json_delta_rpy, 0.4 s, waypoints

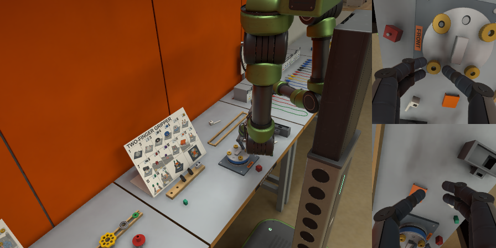R 362 -320 921, 0 0 -100, -86 -51 0, 27, tips 0 -23 146, 12 21 146, -12 22 146. L 304 -88 883, -1 0 -100, 100 7 -1, 25, tips 0 22 145, 12 -20 146, -12 -21 147. Base. Camera -292 983 1883, 57 -60 -56, -76 -64 -10

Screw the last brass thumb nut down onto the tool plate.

{"right": {"position": {"x": 0.3, "y": -0.4, "z": -0.3}, "grip": 0.21, "thumb": {"thumb_x": 0.0, "thumb_y": 0.7, "thumb_z": 0.0}, "index": {"index_x": 0.0, "index_y": -0.3, "index_z": 0.3}, "middle": {"middle_x": 0.0, "middle_y": -0.3, "middle_z": -0.1}}, "left": {"position": {"x": 0.3, "y": 0.2, "z": 0.5}, "rotation": {"roll": 0.3, "pitch": -0.5, "yaw": 62.2}, "grip": 0.21, "thumb": {"thumb_x": 0.0, "thumb_y": 0.1, "thumb_z": 0.0}, "index": {"index_x": 0.0, "index_y": -0.6, "index_z": 0.0}, "middle": {"middle_x": 0.0, "middle_y": -0.2, "middle_z": 0.0}}}
